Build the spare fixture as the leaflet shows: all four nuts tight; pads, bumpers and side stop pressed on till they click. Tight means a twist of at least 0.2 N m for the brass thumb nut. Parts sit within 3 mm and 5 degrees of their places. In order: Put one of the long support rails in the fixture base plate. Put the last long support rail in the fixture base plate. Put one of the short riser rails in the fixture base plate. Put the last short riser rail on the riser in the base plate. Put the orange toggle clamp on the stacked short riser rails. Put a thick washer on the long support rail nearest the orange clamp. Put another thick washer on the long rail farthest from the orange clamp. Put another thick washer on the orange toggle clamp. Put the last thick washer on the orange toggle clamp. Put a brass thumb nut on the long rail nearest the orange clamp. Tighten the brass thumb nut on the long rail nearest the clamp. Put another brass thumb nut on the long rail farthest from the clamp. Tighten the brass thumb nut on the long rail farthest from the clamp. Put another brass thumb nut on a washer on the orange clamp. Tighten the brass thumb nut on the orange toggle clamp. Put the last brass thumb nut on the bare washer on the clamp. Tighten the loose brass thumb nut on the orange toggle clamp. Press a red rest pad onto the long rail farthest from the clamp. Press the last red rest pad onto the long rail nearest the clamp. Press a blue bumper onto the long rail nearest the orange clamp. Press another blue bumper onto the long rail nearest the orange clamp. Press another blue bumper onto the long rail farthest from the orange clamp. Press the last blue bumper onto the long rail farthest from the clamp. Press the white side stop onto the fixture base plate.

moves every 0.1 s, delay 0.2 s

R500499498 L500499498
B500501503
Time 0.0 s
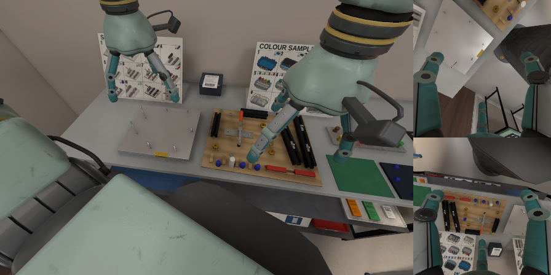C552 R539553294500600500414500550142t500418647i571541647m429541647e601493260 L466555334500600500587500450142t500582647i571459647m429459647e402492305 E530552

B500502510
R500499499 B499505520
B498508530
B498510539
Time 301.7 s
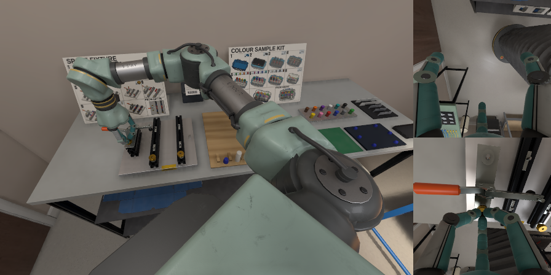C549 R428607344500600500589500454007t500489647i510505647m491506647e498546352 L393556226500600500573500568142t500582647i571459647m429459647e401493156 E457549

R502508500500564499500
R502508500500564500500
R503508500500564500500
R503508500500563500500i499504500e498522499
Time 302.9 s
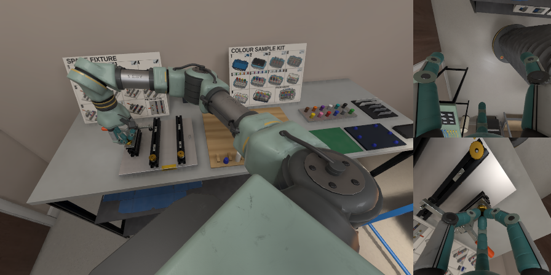C549 R428608344499600500404499473006t500488646i509507646m491506646e498560352 L393556226500600500573500568142t500582647i571459647m429459647e401493156 E457549

R502507499499520500500
Rm497499501
R502508500500502499500i503500502
Ri504499501
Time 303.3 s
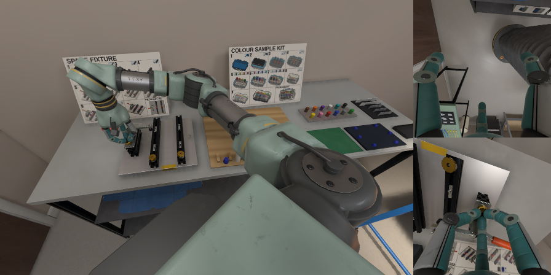C549 R428607344499600500400499508006t500489646i508507647m490505646e497562351 L393556226500600500573500568142t500582647i571459647m429459647e401493156 E457549

hold
R503507500
R503503500i505499502
R503500500500496500500t500499501i505498502
R502498500500478500500
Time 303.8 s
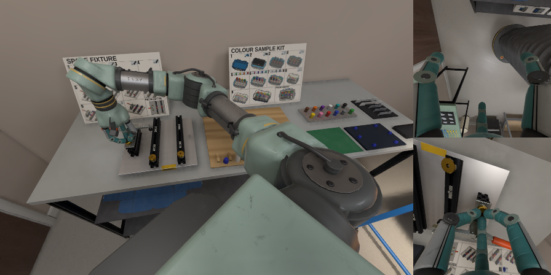C549 R428607344500600500400500509006t500489646i508507646m490505646e497562351 L393556226500600500573500568142t500582647i571459647m429459647e401493156 E457549

R502497500500458500500m498500501
R503497499500444500500i504498501m500501500
R503497499500439500500t500500499m502501499
R502497499500438500500i499500499e501488501
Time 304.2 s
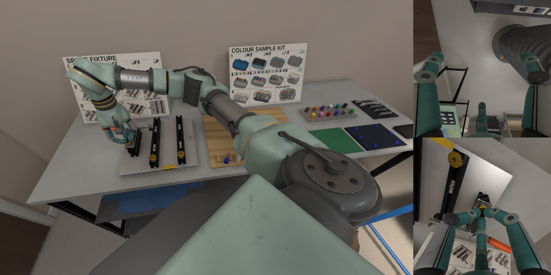C549 R429607344500600500403500476009t500488647i512505648m488505647e498558351 L393556226500600500573500568142t500582647i571459647m429459647e402493156 E457549

R501498500500439500500i497501499
R501499500500439500500
R501499500500439500500
R502499500499438500500
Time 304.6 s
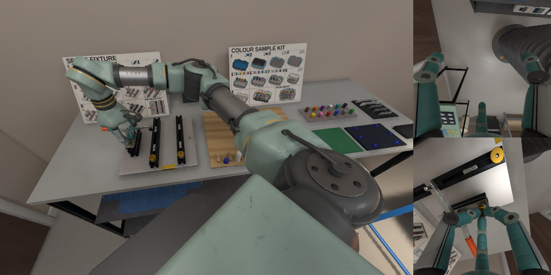C549 R429607344500600500448500415008t500488646i511506647m490506646e498553352 L393556226500600500573500568142t500582647i571459647m429459647e402493156 E457549

R502498500499438500500
R502498500500438501500
R502499500500439501500
R502499500500439500500
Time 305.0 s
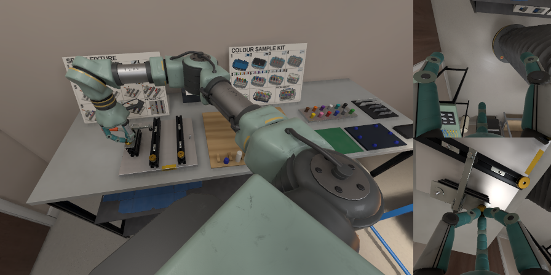C549 R429607344501600500523500403007t500488646i510506647m490506646e499548352 L393556226500600500573500568142t500582647i571459647m429459647e402493156 E457549

R501499500500439500500
R501498500500438500500e497493498
R501498499500438500500
R502498499500438500500
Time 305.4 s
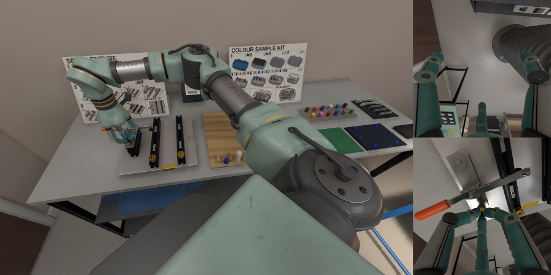C549 R428607344500600500585500447007t500488646i510506647m490506646e499544352 L393556226500600500573500568142t500582647i571459647m429459647e402493156 E457549

R502498500500438501500
R502499500500439500500
R502499500500439500500
R501499500500438500500
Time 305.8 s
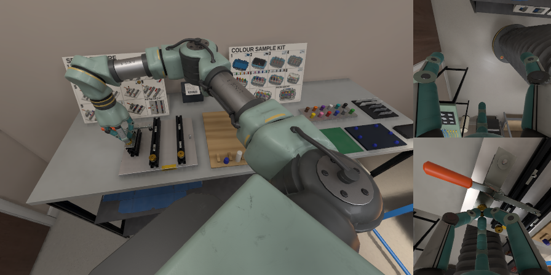C549 R429606344500600500597500522007t500488646i510506647m490506646e499541352 L393556226500600500573500568142t500582647i571459647m429459647e402493156 E457549

R501499500499438500500
R501499500500438500500
R502499500500442500500
R502499499500460500500
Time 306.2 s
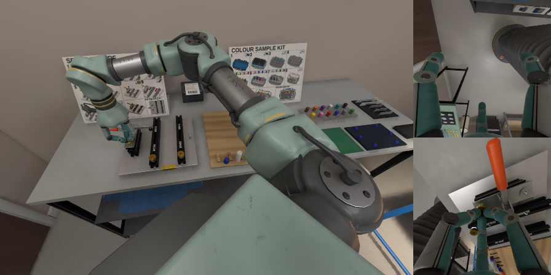C549 R429606344500600500562500579007t500488646i510506647m490506646e498538351 L393556226500600500573500568142t500582647i571459647m429459647e402493156 E457549

hold
hold
hold
R502499500500500501500
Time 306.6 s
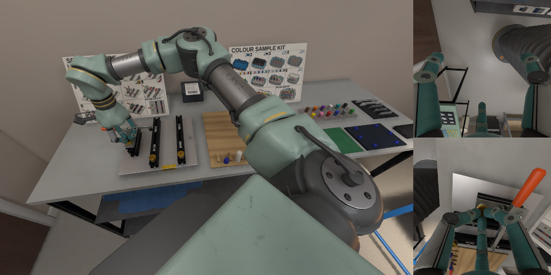C549 R429606344500600500512499599007t500488646i510506647m490506646e498536350 L393556226500600500573500568142t500582647i571459647m429459647e402493156 E457549

hold
hold
R501501500
R501504500
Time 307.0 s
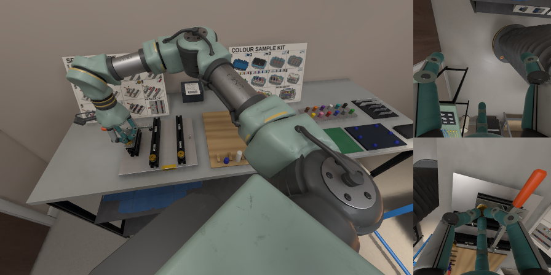C549 R429606344500600500511500599007t500488646i510506647m490506646e498536351 L393556226500600500573500568142t500582647i571459647m429459647e402493156 E457549

R501506500
R501507499499503500500
R502507499499522500500
R502507499499542499500
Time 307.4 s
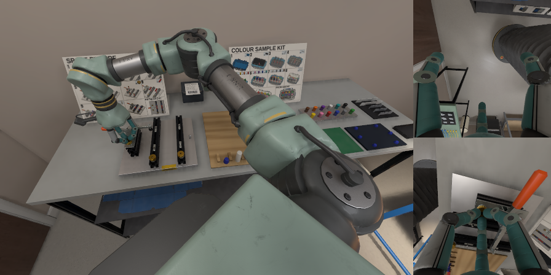C549 R428607344499600501512499599007t500488646i509506646m490506646e498537351 L393556226500600500573500568142t500582647i571459647m429459647e402493156 E457549

R502507499499556499500t500500501m500500501e497515501
R502507499499561499500e500517502
R502507499500562500500i501500501
R502507499500563500500t500499501m500499501
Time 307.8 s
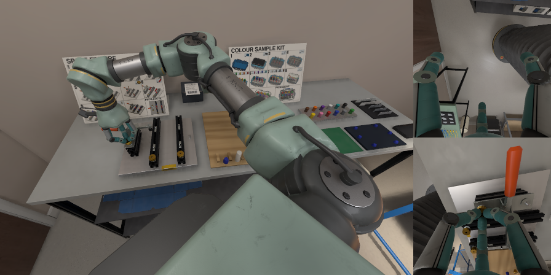C549 R428608344500600500559500581006t500489646i509506646m490506646e498539351 L393556226500600500573500568142t500582647i571459647m429459647e401493156 E457549

R502507499500563500500
R502508500499562499500t500498501
R502508500499562499500m499498501
R502508500499562499500m498498501
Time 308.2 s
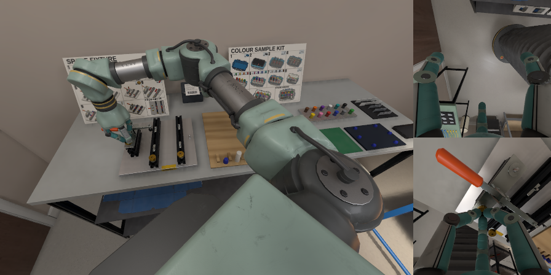C549 R428608344499600501599501515006t500490647i510505647m491507646e498543352 L393556226500600500573500568142t500582647i571459647m429459647e401493156 E457549

R502508500500563500500
R502508500500563500500t500498501
R502508500500562500500m497498501
R502508500499562500500i501501501e498520499 Le500499502
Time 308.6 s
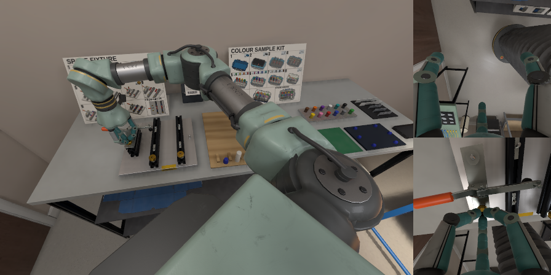C549 R428608344500600500581501441006t500489647i510505647m491506647e498546352 L393556226500600500573500568142t500582647i571459647m429459647e401493156 E457549

R502508500499562499500t500498501m497498501e498520499
R502508500499563499500i501502501m496498501e499519499
R502508500500563499500e497520498
R502507500500563500500t500497501
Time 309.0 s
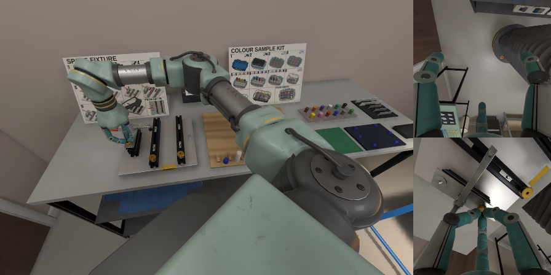C549 R428607344500600500507500400006t500489647i510505647m491506647e498551352 L393556226500600500573500568142t500582647i571459647m429459647e401493157 E457549

R502508500500562500500i500502501
R502508500499562500500i500503501
R502508500499562500500m496500501
R502507500499563500500
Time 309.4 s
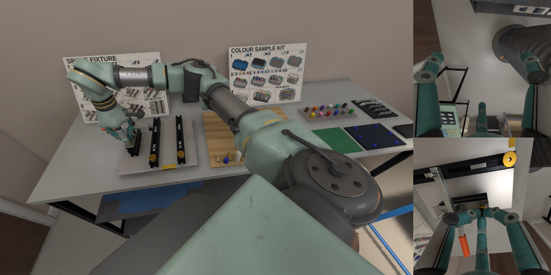C549 R428608344499600501442500418006t500489646i510504646m491505646e498555352 L393556226500600500573500568142t500582647i571459647m429459647e401493156 E457549

R502507500499563499500i500504501
R502507499499559499500
R502507499500541499500i500505501m497501501
hold
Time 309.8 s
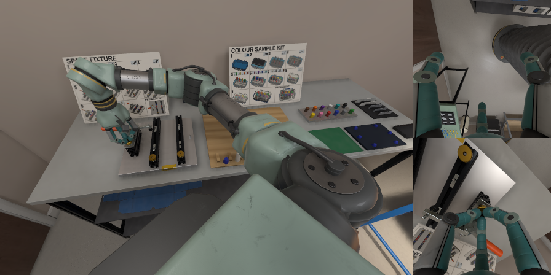C549 R428608344500600500402500483006t500489646i510504646m490505646e497560351 L393556226500600500573500568142t500582647i571459647m429459647e401493156 E457549

R502507499500506500500
Rm497501502
Ri500505502
R502506499
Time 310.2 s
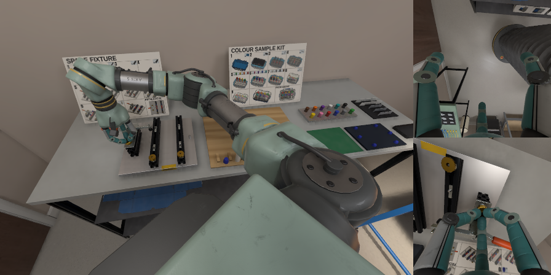C549 R428608344500600500400500509006t500489646i510505646m490505646e497562351 L393556226500600500573500568142t500582647i571459647m429459647e401493156 E457549

R502503499
R502499499500497500500t500497502i501505502
R502498499500480500500t500497502
R502497500500460500500t500498501
R502497500500446500500t500501499
R501496499500442500500t500502499i503501501m500501501
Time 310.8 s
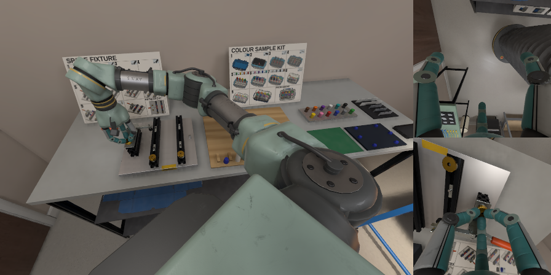C549 R428607344500600500400500495010t500486648i508508647m488505647e498560351 L393556226500600500573500568142t500582647i571459647m429459647e402493156 E457549

R501497499500442500500t500502499i501498499m502500499
R501498500500445500500t500498500i504498499m499502499
R502499500500462500500t500489500i510503499m491506499
Rt500488500i510504500
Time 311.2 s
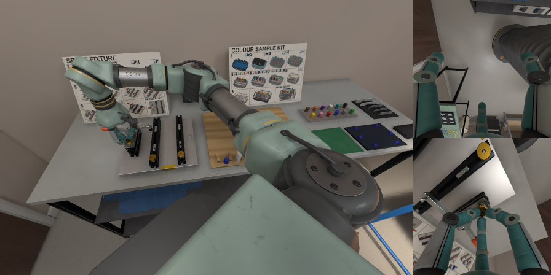C549 R428607344500600500423500436011t500488647i510509648m488506648e498556352 L393556226500600500573500568142t500582647i571459647m429459647e402493156 E457549

R502498500500495500500
Re499503499
hold
hold
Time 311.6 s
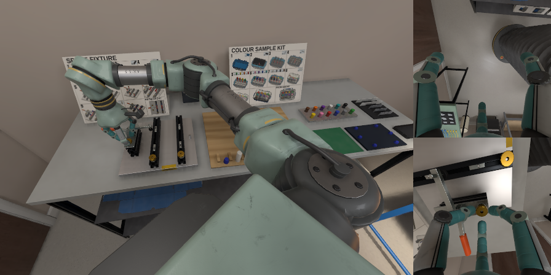C549 R428607344500600500448500414031t500476647i520512647m480512647e498553352 L393556226500600500573500568142t500582647i571459647m429459647e402493156 E457549

hold
R502502500
R502506500
R502509500
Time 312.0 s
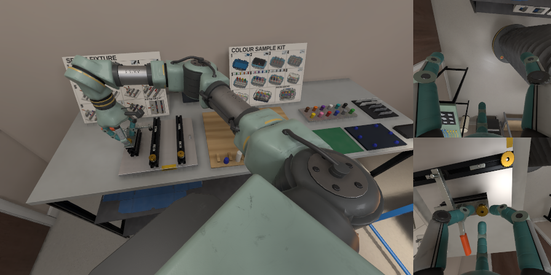C549 R428606344500600500448500414033t500476647i521512647m479512647e498554352 L393555226500600500573500568142t500582647i571459647m429459647e402493156 E457549

R502510499
R502508499
R502505500
hold
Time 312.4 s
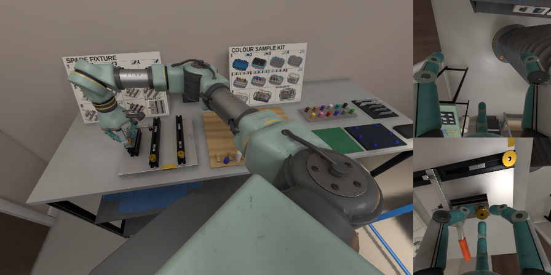C549 R428610344500600500448500414033t500476647i521512647m479512647e498556352 L393555226500600500573500568142t500582647i571459647m429459647e402493156 E457549

hold
hold
Rt500506500i495497500m505497500
hold
Rt500506500i494497500m505497500
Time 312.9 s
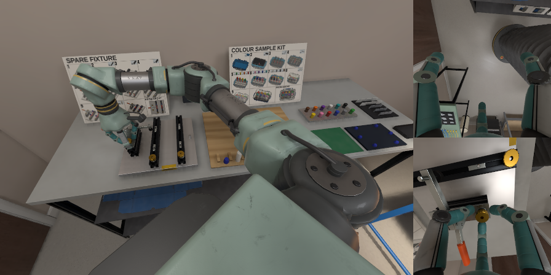C549 R429611344500600500448500414033t500476647i521512647m479512647e499557352 L393555226500600500573500568142t500582647i571459647m429459647e402493156 E457549

Rt500506499i494497499m506497499
Rt500505498i493496497m507496497
Rt500515492i481489488m519489488
Rt500523486i471483478m529483478
Rt500525484i468482475m532482475
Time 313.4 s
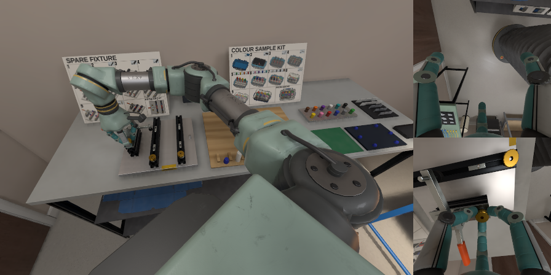C549 R429611344500600500448500414021t500482647i516509647m484509647e499557352 L393555226500600500573500568142t500582647i571459647m429459647e402493156 E457549

Rt500524485i469483476
hold
Rm531481476
Ri469484477
R501497499500504500500
R501497499500510500500
R501497499500516500500
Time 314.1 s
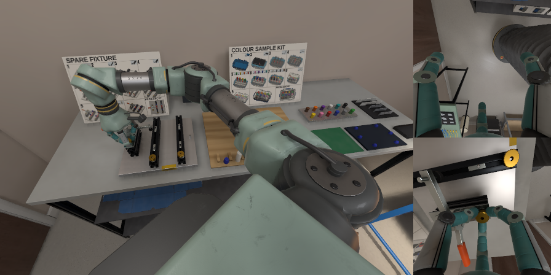C549 R429611344500600500448500415018t500484646i515508646m485509646e499557352 L393555226500600500573500568142t500582647i571459647m429459647e402493156 E457549

R501497499500519500500
R501497499500520500500i467486477m530480476
R501497499500520500500
R501497499500519501500t500523486i466489476m528477476
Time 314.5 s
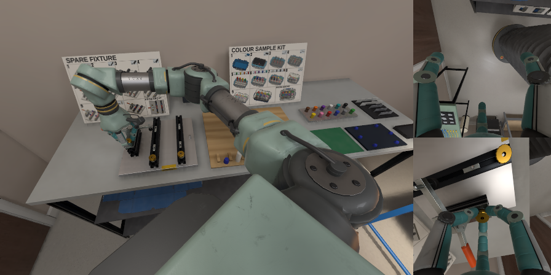C549 R429611344500600500432500426018t500484646i516505646m487511646e498558351 L393555226500600500573500568142t500582647i571459647m429459647e402493155 E457549

R501497499500519501500
R501497499500520500500i465490476m527476476
R501497499500520500500
R501498499500520500500i465491476
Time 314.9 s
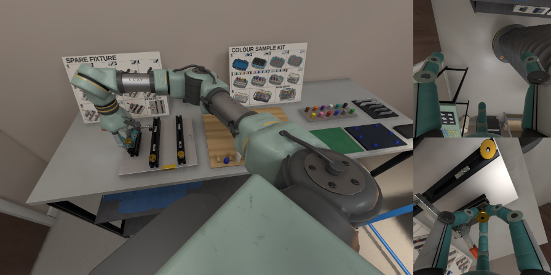C549 R429611344500600500418500442018t500484645i516505646m487511646e499560351 L393555226500600500573500568142t500582647i571459647m429459647e402493155 E457549

R501498500500520500500
R501497500500520500500
R501497500500520500500i464492476m527475475
R501497500500516500500
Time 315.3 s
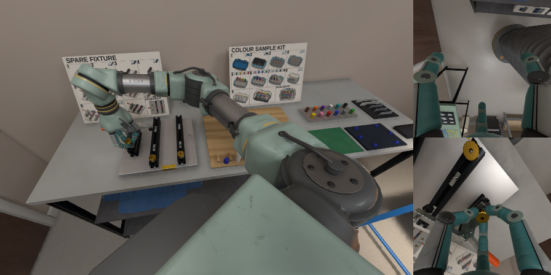C549 R429611344500600500405500468018t500484645i516505646m486511646e498561351 L393555226500600500573500568142t500582647i571459647m429459647e402493155 E457549

hold
Ri464493476m526474475
hold
Ri463494476m526473475
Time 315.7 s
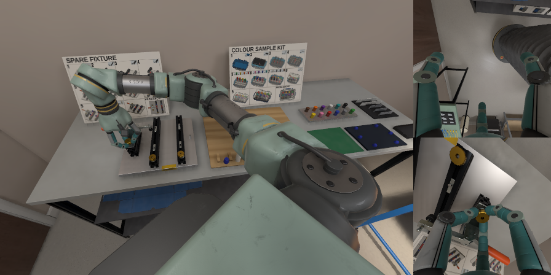C549 R429611344500600499401500484018t500484645i516505646m486511646e498562351 L393555226500600500573500568142t500582647i571459647m429459647e402493156 E457549

hold
Rt500512494i480495490m516487490
Rt500501500i500499500m501500500
Rt500499500i501500500m499501500
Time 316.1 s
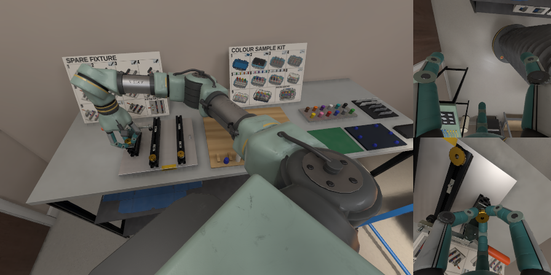C549 R429611344500600499401500484018t500484645i516506646m486510646e498562351 L393555226500600500573500568142t500582647i571459647m429459647e402493156 E457549

Rt500498500i502501500m498501500
Rt500497499i502502499m497501499
Rt500495499i503504499m495501499
Rt500495500i502505500m496501500
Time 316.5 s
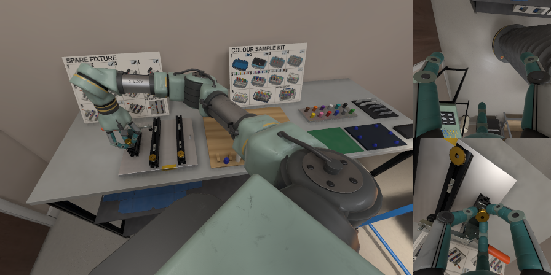C549 R429611344500600500401500484024t500481646i519506647m484512647e498562351 L393555226500600500573500568142t500582647i571459647m429459647e402493156 E457549

Rt500497501m496500501
R502500500500492501500m495500501
R502500500500477501500i500501500m495500501
R502499500500463500500i500501500
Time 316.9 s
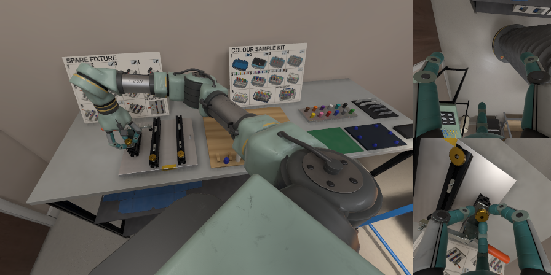C549 R429611344500600500401500484031t500476646i521511646m482512646e498562351 L393556226500600500573500568142t500582647i571459647m429459647e402493156 E457549

R501499500500456500500m497501501
R501498500500454500500m500501500
R502499500500454500500m501500500e498492500
R502498500500463500500t500505500i496498500m505498500
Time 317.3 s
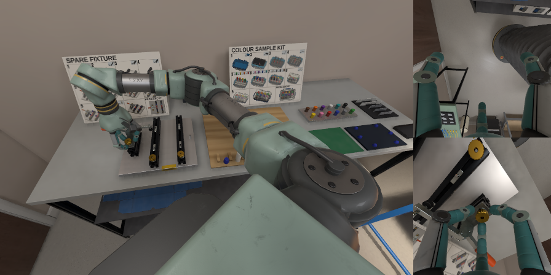C549 R429611344500600500414500448034t500476647i521512646m477512647e498559351 L393555226500600500573500568142t500582647i571459647m429459647e402493156 E457549

R502499500500479500500m505497500
R502499500t500505500i496498500m505497500
Rt500505500i496498500m505497500
Rt500505500i496498500m505497500
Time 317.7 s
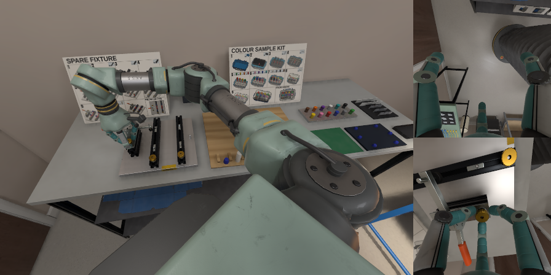C549 R428611344500600500447500415027t500480647i519511647m481511647e498557352 L393556226500600500573500568142t500582647i571459647m429459647e402493156 E457549

Rt500504498i494497497m507496497
Rt500514492i482490489m519489488
Rt500523486i472484479m529483478
Rt500525485i470482477m531482475
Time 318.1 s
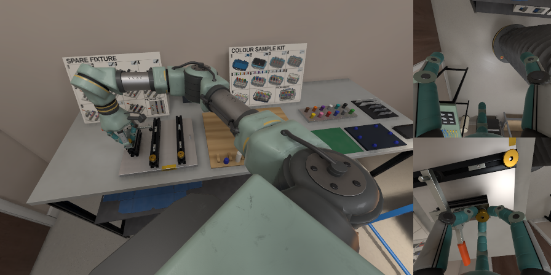C549 R429611344500600500448500415021t500482647i516509647m484509647e499557352 L393556226500600500573500568142t500582647i571459647m429459647e402493156 E457549

Ri470483478m530482476
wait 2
R501497499500503500500
R501497499500510500500
R501498500500516500500
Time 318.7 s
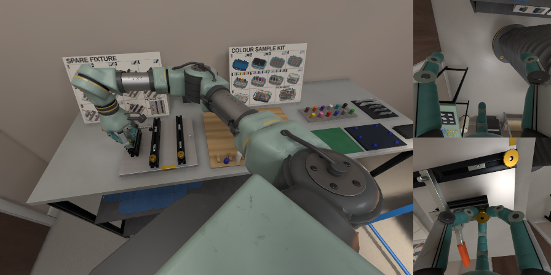C549 R429612344500600500447500415018t500484646i516508646m485509646e499557352 L393556226500600500573500568142t500582647i571459647m429459647e402493155 E457549

R502498500500519501500
R502497500500520501500i469486478m528480477
R502497499500520500500
R502497499500520500500m526477478
